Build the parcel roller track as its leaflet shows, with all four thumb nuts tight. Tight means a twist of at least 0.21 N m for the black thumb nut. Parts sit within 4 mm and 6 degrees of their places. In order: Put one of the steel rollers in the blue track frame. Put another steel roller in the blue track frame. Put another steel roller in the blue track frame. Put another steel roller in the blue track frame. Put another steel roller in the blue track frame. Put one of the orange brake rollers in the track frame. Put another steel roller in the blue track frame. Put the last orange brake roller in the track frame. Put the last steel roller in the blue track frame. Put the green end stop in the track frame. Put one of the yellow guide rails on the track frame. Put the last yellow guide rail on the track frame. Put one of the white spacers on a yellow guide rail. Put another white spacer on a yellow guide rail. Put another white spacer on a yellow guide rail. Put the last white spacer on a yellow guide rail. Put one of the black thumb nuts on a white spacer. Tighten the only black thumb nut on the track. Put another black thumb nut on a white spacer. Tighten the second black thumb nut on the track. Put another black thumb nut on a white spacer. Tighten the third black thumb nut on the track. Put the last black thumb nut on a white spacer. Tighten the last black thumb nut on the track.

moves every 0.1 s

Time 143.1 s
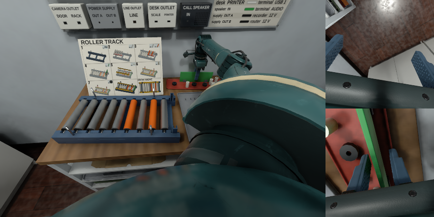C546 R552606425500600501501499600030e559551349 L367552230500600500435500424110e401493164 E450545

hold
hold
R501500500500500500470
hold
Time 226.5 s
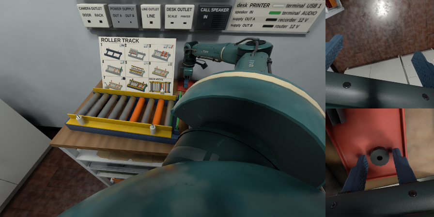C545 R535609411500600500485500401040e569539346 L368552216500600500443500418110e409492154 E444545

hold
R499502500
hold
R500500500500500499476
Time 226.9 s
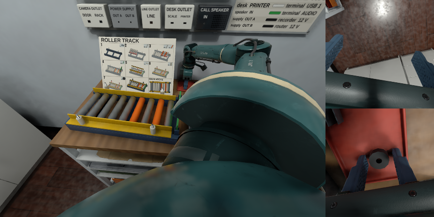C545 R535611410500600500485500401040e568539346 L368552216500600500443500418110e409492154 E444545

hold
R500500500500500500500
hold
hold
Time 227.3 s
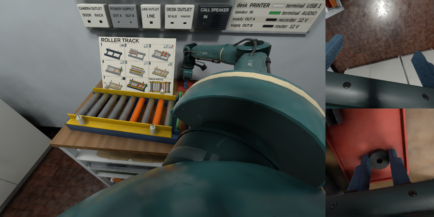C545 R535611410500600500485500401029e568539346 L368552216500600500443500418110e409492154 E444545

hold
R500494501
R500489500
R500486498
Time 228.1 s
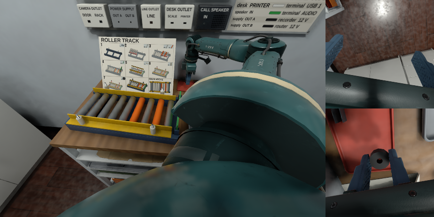C545 R536601406500600500494500400029e573536342 L368552216500600500443500418110e409492154 E444545

R505476478499478500500e519496484
R505477475500475500500e519498484
R505477474500473500500e518497483
R499477474499471500500
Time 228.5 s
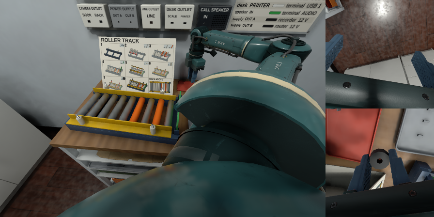C545 R538590396500600501531501405029e582535335 L368552216500600500443500418110e409492154 E444545

R492478475499469500500
R487479478499466500500
R484481481499465500500
R476487486500464500500
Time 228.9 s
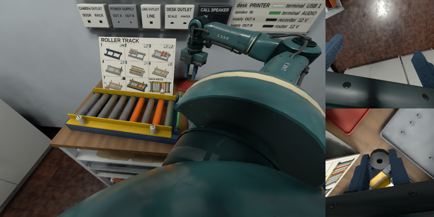C545 R532580386500600500578500437029e584534332 L368552216500600500443500418110e409492154 E444545

R468493492500462500500
R464496496499460500500
R464497498499460500500
R464498499500459501500
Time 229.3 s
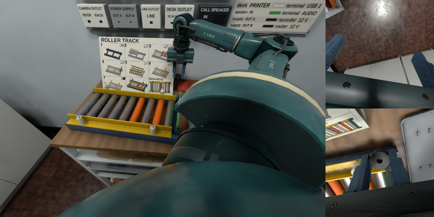C545 R516578384500600500600499493029e577535339 L368552216500600500443500418110e409492154 E444545

R464499500500458501500
R463500501500456500500
R463500501501456500500
R463499501501455501500
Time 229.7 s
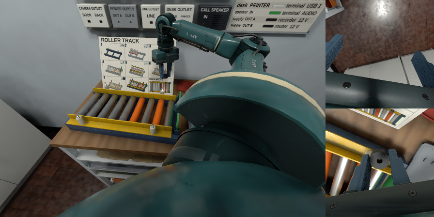C545 R502578384500600500587500549029e566538347 L368552216500600500443500418110e409492154 E444545

R463498501500455501500
R463498501500455500500e469503515
R463499500500455500500e468501513
R462499500501455500500e467501512
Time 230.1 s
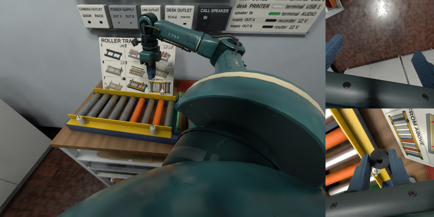C545 R483578384500600500528500596029e552540354 L368553216500600500443500418110e409492154 E444545

R463499500501455500500
R463498501500456501500
R463499501500457501500
R463499501500457500500
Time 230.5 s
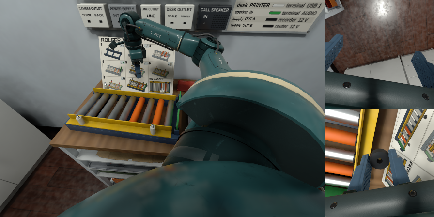C545 R469577384500600500470500595029e537540357 L368552216500600500443500418110e409492154 E444545

R463499501500458500500
R463499501501459500500
R464498500501461501500
R464498500500462501500
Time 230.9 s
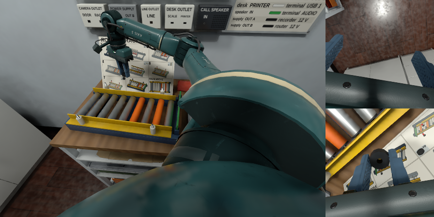C545 R450576385500600500416500554029e521540358 L368552216500600500443500418110e409492154 E444545

R464499500500463500500
R464500500501465500500
R466499500501467500500
R470499500501469500500
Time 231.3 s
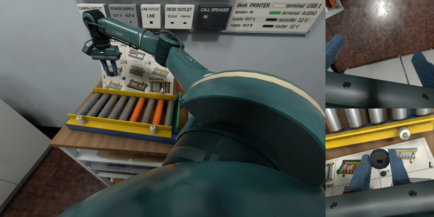C545 R437576384500600500401500510029e504538354 L368552216500600500443500418110e409492154 E444545

R472499500500470501500
R477500501500472501500
R482500501501475500500
R486499501501478500500
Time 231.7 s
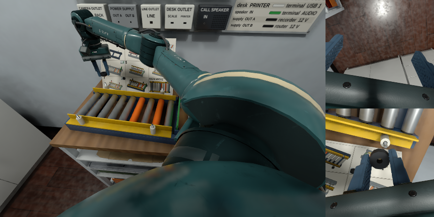C545 R426576384500600500406500465029e492535349 L368552216500600500443500418110e409492154 E444545

R489499500500482500500
R494500500500490500500
R498500500500496500500
hold
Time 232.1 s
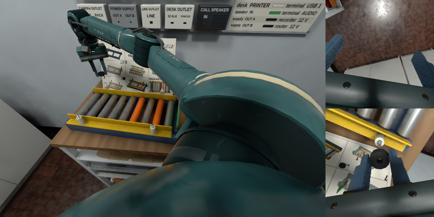C545 R424576384500600500412500452029e488534347 L368552216500600500443500418110e409492154 E444545

hold
R500506500
R500513500
R501517499
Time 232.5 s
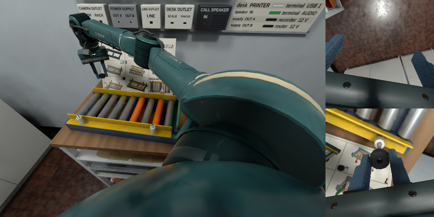C545 R424579384500600500412500452029e488536347 L368552216500600500443500418110e409492154 E444545

R501517499
R501514500
R500511501
R500508500
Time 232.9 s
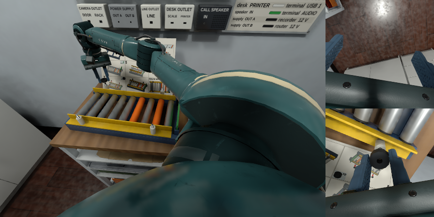C545 R424585384500600500412500453029e489539348 L368552216500600500443500418110e409492154 E444545

R500507499
R500504500
hold
R500500500
hold
R500501500
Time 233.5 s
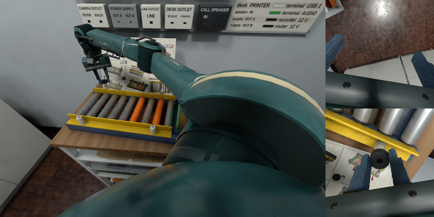C545 R424587384500600500412500453029e489540348 L368552216500600500443500418110e409492154 E444545

R500504500
R500506500500504500500
R500505500500523500500
R500502500500542500500
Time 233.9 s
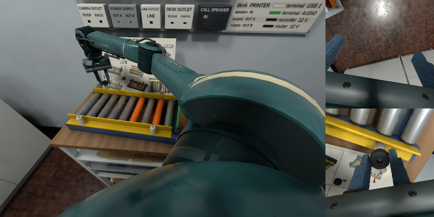C545 R424589384500600500406500466029e490541348 L368552216500600500443500418110e409492154 E444545

R501500500500551500500
R501500500500553500500
R501500500500554500500
R501500500500554500500
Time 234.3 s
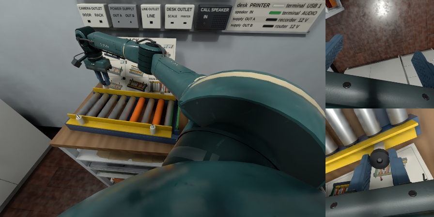C545 R424589385500600500410500543029e490541348 L368552216500600500443500418110e409492154 E444545

R501500500500553500500
R501500500500554500500
R501500500500554500500
R500500500500553500500
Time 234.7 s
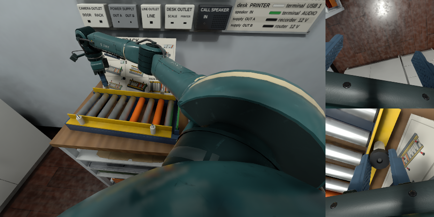C545 R424589385500600500469500595029e490542348 L368552216500600500443500418110e409492154 E444545

R500500500500553500500
R500500500500553500500
R500500500500553500500
R501500500500554500500
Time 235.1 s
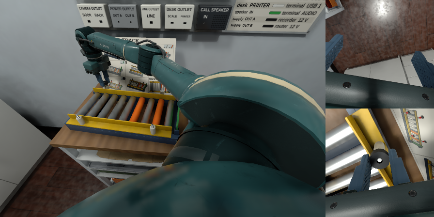C545 R424589385500600500547500588029e490542348 L368552216500600500443500418110e409492154 E444545

R500500500500553500500
R500500500500554500500
R500500500500553500500
R500500500500553500500
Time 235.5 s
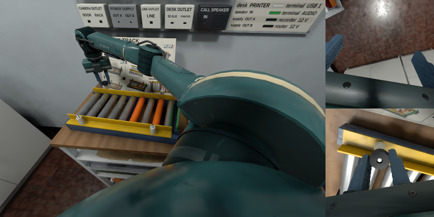C545 R424589385500600500596500526029e489543348 L368552216500600500443500418110e409492154 E444545

R500500500500553500500
R500500500500553500500
R500500500500554500500
R500500500500554500500
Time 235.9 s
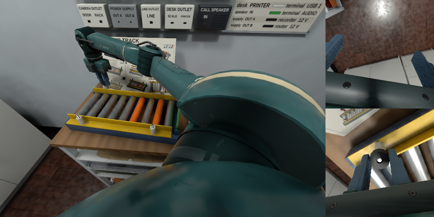C545 R424589385500600500590500457029e489543348 L368552216500600500443500418110e409492154 E444545

R500500500500553500500
R500500500500554500500
R500500500500553500500
R500500500500550500500
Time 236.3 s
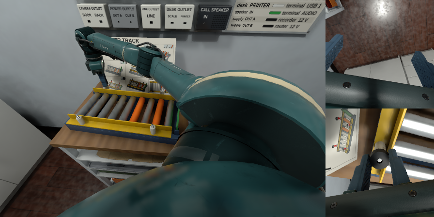C545 R424589384500600500522500402029e489544348 L368552216500600500443500418110e409492154 E444545

R500500500500531500500
R500500499500511500500
hold
R500500499500500500500
hold
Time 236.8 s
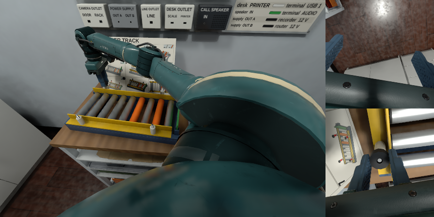C545 R424589384500600500494500400029e489544347 L368552216500600500443500418110e409492154 E444545

R500500499500499500515
R501500500500497500508
R501500500500491500500
R500501500500474500500
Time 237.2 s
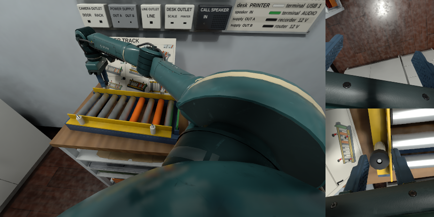C545 R424589384500600500500500400037e489544348 L368552216500600500443500418110e409492154 E444545

R500500500500456500500
R500499500500449500500
R500500500500448500500
R500500501500448500500
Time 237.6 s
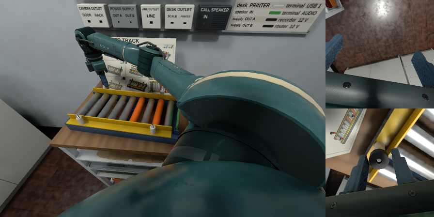C545 R425589384500600500566500425037e489543348 L368552216500600500443500418110e409492154 E444545

R500500501500448500500
R500500500500447500500
R500500500500447500500
R500500500500447500500
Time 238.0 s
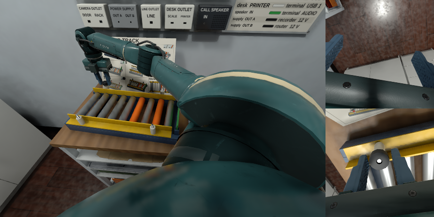C545 R425589385500600500600500494037e489543348 L368552216500600500443500418110e409492154 E444545

R500500500500447500500
R500500500500448500500
R500500500500448500500
R500500500500447500500
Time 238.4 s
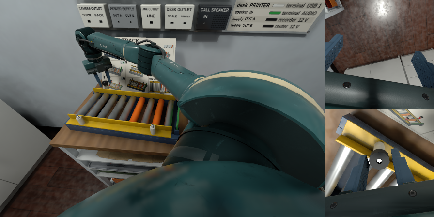C545 R424589385500600500574499567037e490542348 L368552216500600500443500418110e409492154 E444545

R500500500500447500500
R500500500500448500500
R500500500499448500500
R500500500499448500500
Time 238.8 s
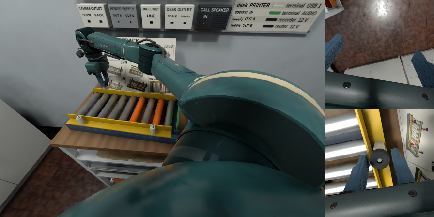C545 R424589385500600500503500600037e490541348 L368552216500600500443500418110e409492154 E444545

R500500500500448500500
R500500500500447500500
R499500500500447500500
R499500500500448501500
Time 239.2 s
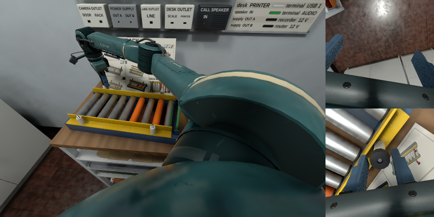C545 R424589385500600500430500572037e490541348 L368552216500600500443500418110e409492154 E444545

R500500500500448500500
R501500500500448500500
R500499500500448500500
R500499500500448500500
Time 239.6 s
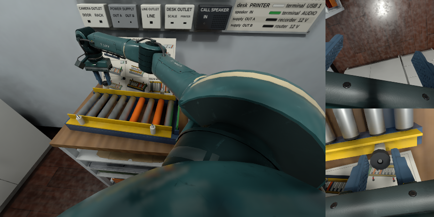C545 R424589384500600500400500501037e490540349 L368552216500600500443500418110e409492154 E444545

R500500500500452500479
R500501500500473500500
R500500500500498500500
R500500500500524499500
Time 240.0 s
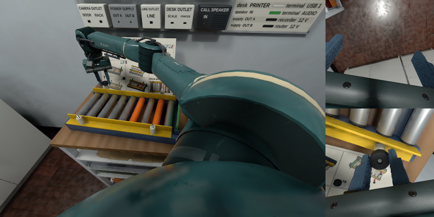C545 R424589384500600500408500461027e490540349 L368552216500600500443500418110e409492154 E444545

R501500500500544500500
R500500500500551500500
R500500500500553500500
R500500500500553500500
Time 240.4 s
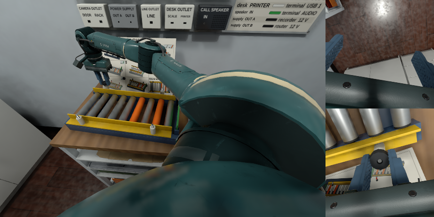C545 R424589384500600500405500531027e490540348 L368552216500600500443500418110e409492154 E444545

R501500500500553500500
R501500500500552500500
R501500500500553500500
R500500500500553500500
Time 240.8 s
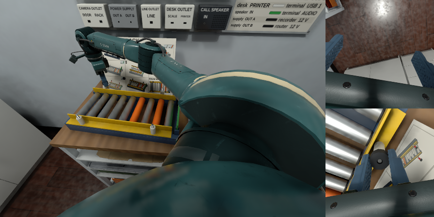C545 R424589385500600500456500590027e490541348 L368552216500600500443500418110e409492154 E444545

R500500500500553500500
R500500500500552500500
R501500500500552500500
R501500500500553500500e500504500
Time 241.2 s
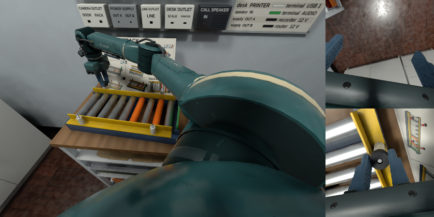C545 R424589385500600500533500594027e490541348 L368552216500600500443500418110e409492154 E444545

R501500500500553500500
R500500500500552500500
R500500500500552500500
R500500500500553500500
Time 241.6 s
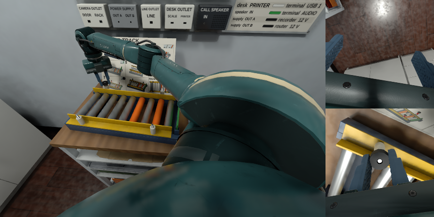C545 R424589385500600500586500551027e489542348 L368552216500600500443500418110e409492154 E444545

R501500500500552500500
R501500500500552500500
R500500500500553500500
R500500500500553500500
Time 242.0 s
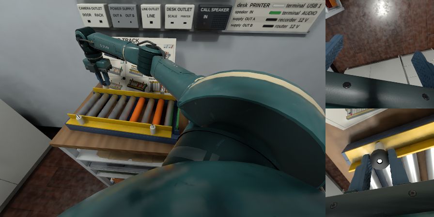C545 R425589385500600500593500464027e489543348 L368552216500600500443500418110e409492154 E444545

R500500500500552500500
R501500500500552500500
R501500500500553500500
R500500500500553500500
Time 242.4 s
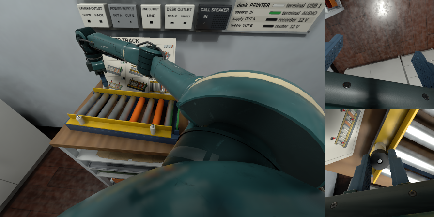C545 R425589384500600500540500408027e489543348 L368552216500600500443500418110e409492154 E444545

R500500500500549500500
R500500500500530500500
R500500500500510500500
R500500500500502500500
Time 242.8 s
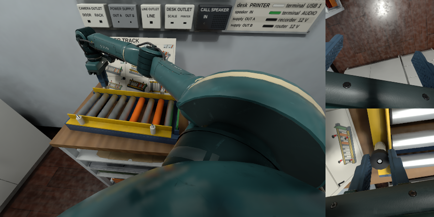C545 R424589384500600500494500400027e489544348 L368552216500600500443500418110e409492154 E444545

hold
R500500500500499500515
R500500500500497500510
R500500500500491500500
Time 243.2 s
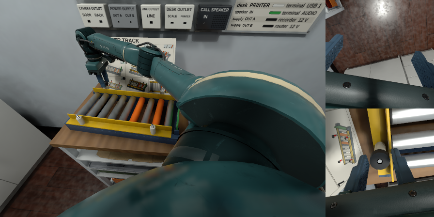C545 R424589384500600500496500400037e489544348 L368552216500600500443500418110e409492154 E444545

R500500500500473500500
R500500500500455500500
R500500500500447500500
R500500500500445500500
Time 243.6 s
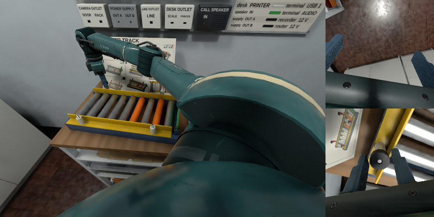C545 R425589384500600500552500415037e489543348 L368552216500600500443500418110e409492154 E444545

R500500500500445500500
R501500500500444500500
R500500500500445500500
R500500500500445500500
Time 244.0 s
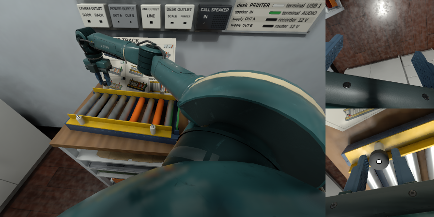C545 R425589385500600500598500482037e489542348 L368552216500600500443500418110e409492154 E444545

R500500500500445500500
R500500500500445501500
R500500500500445501500
R500500500500445500500
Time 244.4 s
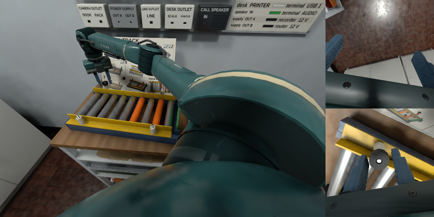C545 R424589385500600500580500560037e490542348 L368552216500600500443500418110e409492154 E444545

R499500500500445500500
R499500500500445500500
R500500500500445500500
R500500500500445500500
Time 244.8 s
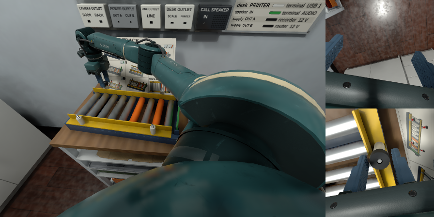C545 R424589385500600500519500598037e490541348 L368552216500600500443500418110e409492154 E444545

R500500500500445500500
R500500500500445500500
R500500500500444500500
R500500500500445500500
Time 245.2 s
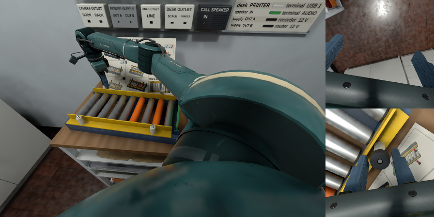C545 R424589385500600500440500580037e490541348 L368552216500600500443500418110e409492154 E444545

R500500500500445500500
R500500500500444500500
R500500500500445500500
R501500500500445500500
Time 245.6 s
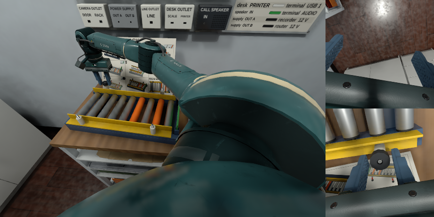C545 R424589384500600500400500509037e490540348 L368552216500600500443500418110e409492154 E444545

R501500500500444500500
R500500500500449500479
R499500500500471500500
R499500500500498500500
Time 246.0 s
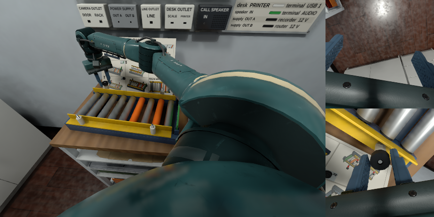C545 R424589384500600500423500436028e490540349 L368552216500600500443500418110e409492154 E444545

R500500500500526500500
R500500500500546500500
R500500500500553500500
R500500500500555500500
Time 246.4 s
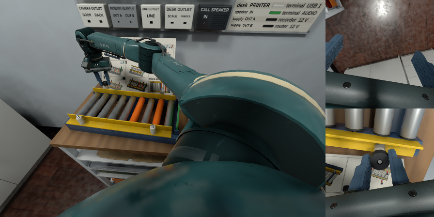C545 R424589384500600500401500488027e490540349 L368552216500600500443500418110e409492154 E444545

R500500500500555500500
R500500500500556500500
R500500500500556500500
R500500500500555500500
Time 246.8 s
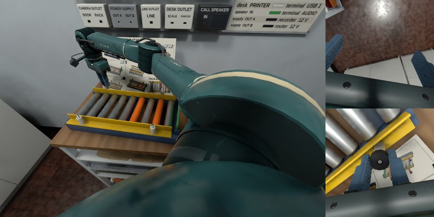C545 R424589384500600500425500566027e490540348 L368552216500600500443500418110e409492154 E444545

R501500500500555500500e499504500
R501500500500555500500
R501500500500555500500
R501500500500555500500
